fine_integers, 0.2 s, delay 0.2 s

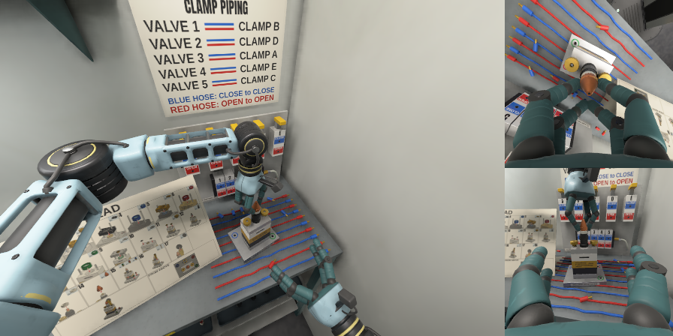R 357 -65 1011, 77 64 7, 64 -77 0, 112, tips 19 -66 131, 19 66 131, -19 66 131, -19 -66 131. L 485 75 1049, 0 0 -100, -92 39 0, 19, tips 19 18 131, 19 -17 130, -19 -7 131, -19 4 131. Base. Camera 138 13 1469, 77 12 -62, 16 -99 0
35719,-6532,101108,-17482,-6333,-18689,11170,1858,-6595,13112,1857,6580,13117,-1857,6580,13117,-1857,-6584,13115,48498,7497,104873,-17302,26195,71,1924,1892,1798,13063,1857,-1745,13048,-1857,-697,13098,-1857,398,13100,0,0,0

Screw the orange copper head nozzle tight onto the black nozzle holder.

35692,-6535,101121,-17474,-6342,-18698,11170,1858,-6583,13116,1857,6567,13123,-1857,6567,13123,-1857,-6567,13123,48998,7303,104914,-13470,28351,84,443,1880,984,12806,1857,-371,12597,-1857,733,12432,-1857,-1084,12332,0,3,2
